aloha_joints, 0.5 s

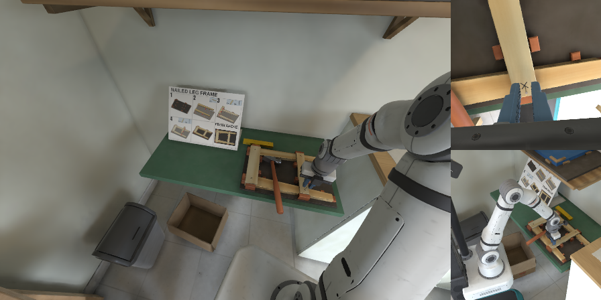R joints -8 21 126 0 30 -1, 484 61 897, 6 1 -100, 15 -99 0, 14. Torso joints 477. Base. Head 29 47. Camera -6 189 1508, 60 33 -73, 49 -87 0
[-0.143, 0.364, 2.192, 0.002, 0.522, -0.010, 0.12, 0.477, 0.000, 0.000, 0.000, 0.507, 0.821]

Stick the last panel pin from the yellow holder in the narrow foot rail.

[-0.142, 0.290, 2.165, 0.002, 0.622, -0.010, 0.12, 0.477, 0.000, 0.000, 0.000, 0.509, 0.821]
